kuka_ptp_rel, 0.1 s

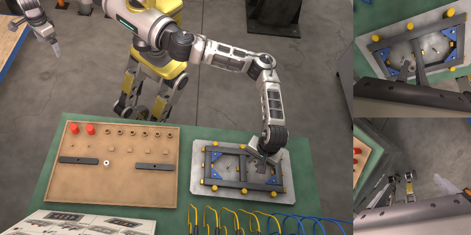R joints 83 54 -57 123 -78 115 -109, 343 -213 226, 0 0 -100, 0 -100 0, 110. L joints 98 122 -93 86 -94 94 -29, 134 669 111, 0 -1 -100, 11 -99 1, 19. Torso joints 409. Base. Camera 639 666 1032, -42 -31 -85, -66 75 6

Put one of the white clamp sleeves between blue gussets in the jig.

L: PTP_REL {A1 -0.15, A2 -0.25, A3 -0.59, A4 -2.22, A5 0.14, A6 -0.84, A7 -1.92}
L: GRIP(0.0)
